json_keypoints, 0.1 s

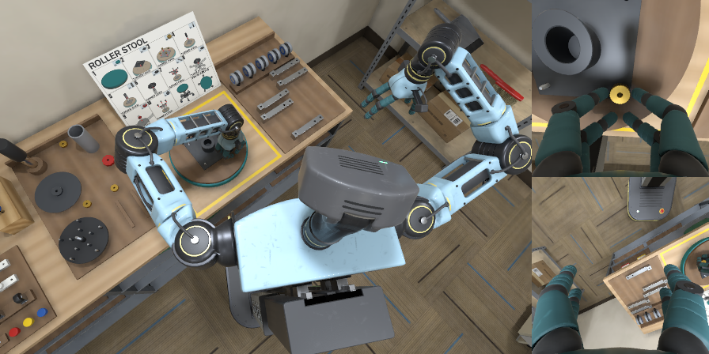R 377 -304 1192, 0 0 -100, 0 100 0, 112, tips 19 -66 131, 19 66 131, -19 66 131, -19 -66 131. L 461 129 849, 0 0 -100, 56 -83 0, 29, tips 19 22 131, 19 -23 131, -19 -11 128, -19 11 128. Base. Camera -24 165 1861, 33 -14 -93, -16 -98 9
{"right": {"points": [376.7, -304.0, 1311.9, 376.5, -369.7, 1191.8, 376.5, -238.0, 1192.0], "thumb": [18.6, -65.8, 131.2], "index": [18.6, 65.7, 131.2], "middle": [-18.6, 65.7, 131.2], "ring": [-18.6, -65.7, 131.2]}, "left": {"points": [460.8, 129.1, 968.7, 474.6, 108.9, 848.7, 447.3, 149.8, 848.8], "thumb": [18.6, 22.1, 131.1], "index": [18.6, -23.2, 131.5], "middle": [-18.6, -11.4, 127.7], "ring": [-18.6, 11.3, 127.7]}, "base": [0.0, 0.0, 0.000]}

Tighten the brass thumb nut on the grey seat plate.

{"right": {"points": [376.4, -304.0, 1311.7, 376.3, -369.7, 1191.6, 376.2, -238.0, 1191.7]}, "left": {"points": [469.2, 122.6, 968.3, 493.2, 115.4, 848.4, 446.9, 130.2, 848.1], "thumb": [18.6, 22.4, 131.1], "index": [18.6, -22.2, 131.5], "middle": [-18.6, -19.4, 130.7], "ring": [-18.6, 19.3, 130.7]}, "base": [0.1, 0.1, 0.000]}
